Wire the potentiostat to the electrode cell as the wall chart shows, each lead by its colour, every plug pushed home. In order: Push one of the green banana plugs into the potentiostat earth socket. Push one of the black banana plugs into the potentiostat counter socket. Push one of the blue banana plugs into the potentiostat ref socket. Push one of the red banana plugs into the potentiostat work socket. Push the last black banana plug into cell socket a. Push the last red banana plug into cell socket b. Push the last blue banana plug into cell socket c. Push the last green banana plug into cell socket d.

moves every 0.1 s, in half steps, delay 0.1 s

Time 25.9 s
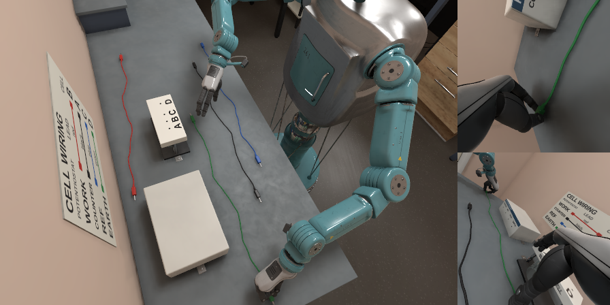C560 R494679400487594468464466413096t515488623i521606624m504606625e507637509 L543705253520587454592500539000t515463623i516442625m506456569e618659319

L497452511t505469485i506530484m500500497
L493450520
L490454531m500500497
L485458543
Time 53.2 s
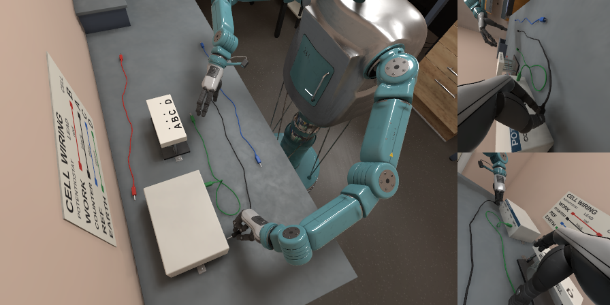C560 R494679400487594468464466413096t515488623i521606624m504606625e507637509 L519698294455587481539500408001t517465624i516442625m506455563e605651319

hold
hold
hold
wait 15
Lt499487495i503515494
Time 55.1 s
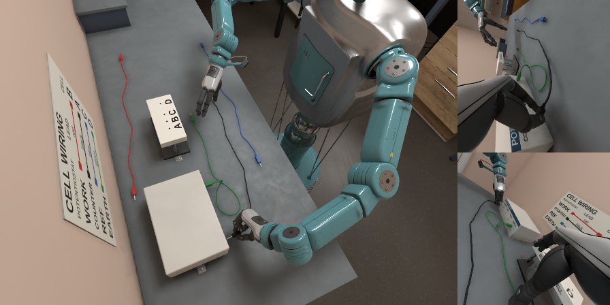C560 R494679400487594468464466413096t515488623i521606624m504606625e507637509 L520698294455587481539500408001t516465624i516442625m506455563e605652319

hold
hold
hold
hold
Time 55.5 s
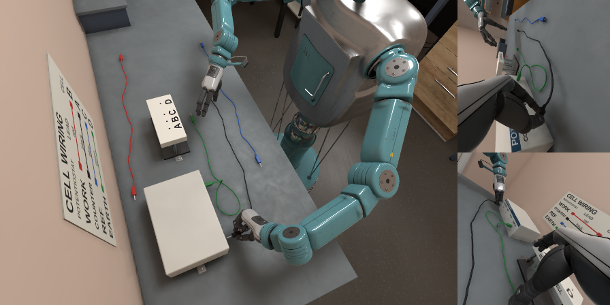C560 R494679400487594468464466413096t515488623i521606624m504606625e507637509 L520698294455587481539500408001t515465623i517443625m506455563e605652319

hold
hold
hold
Lt503486496
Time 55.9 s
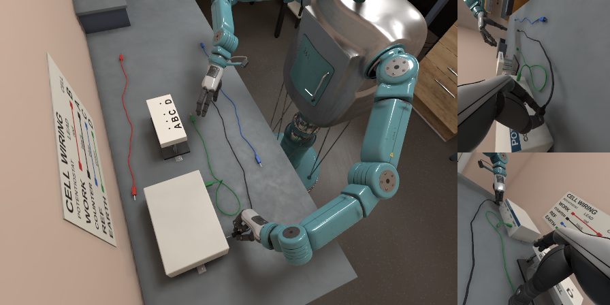C560 R494679400487594468464466413096t515488623i521606624m504606625e507637509 L520698294455587481539500408001t514465623i517443625m506455563e605652319

hold
hold
hold
hold
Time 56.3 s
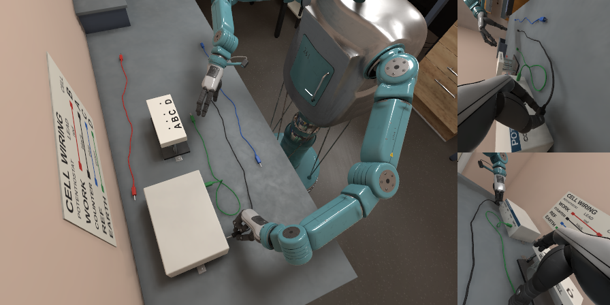C560 R494679400487594468464466413096t515488623i521606624m504606625e507637509 L520698294455587481539500408001t515465624i517443625m506455563e605652319

hold
hold
hold
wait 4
L500500497507498502500
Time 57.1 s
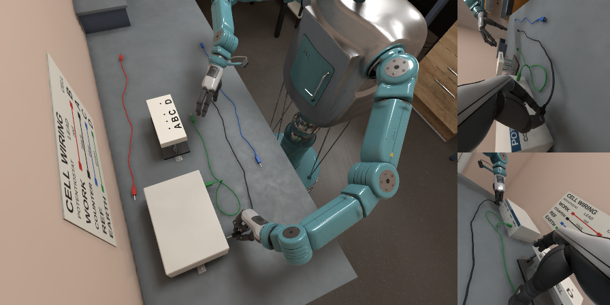C560 R494679400487594468464466413096t515488623i521606624m504606625e507637509 L520698294455587481539500408001t515465624i517443625m506455563e605652319

L499500496515498502500
L497500497521496505500
L497500497522494507500
L499498496524494505500t503486495i501513495
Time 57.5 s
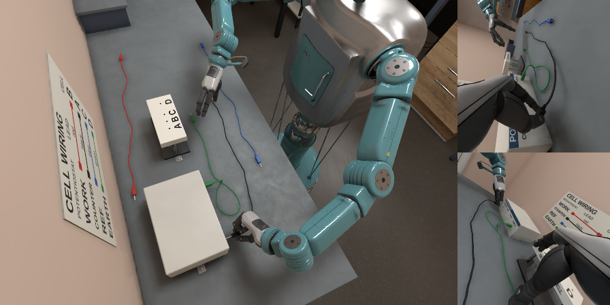C560 R494679400487594469464466413096t515488623i521606624m504606625e507637509 L519698293453588490541511410001t515465624i517443625m506455563e602651320

L499498496522496504500
L499500496522496504500
L500500497520496504500e437458517
L501498501514496503500e448462515
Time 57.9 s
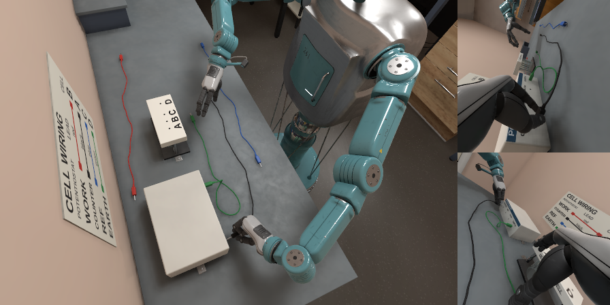C560 R494679400486594469464466413096t515488623i521606624m504606625e507637509 L519698293450587503544528415001t516465624i516443625m506455563e594648322

L501498501506498500500
hold
hold
hold
hold
